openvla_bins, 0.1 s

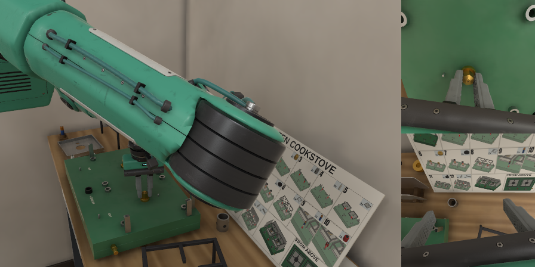R 67 69 897, 42 63 65, 59 36 -72, 110. L -164 173 1110, -2 91 42, -97 8 -23, 18. Base. Camera 717, 3 -91 -42

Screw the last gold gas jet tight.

128 128 128 128 128 128 255 128 128 128 127 155 141 26 128 128 128
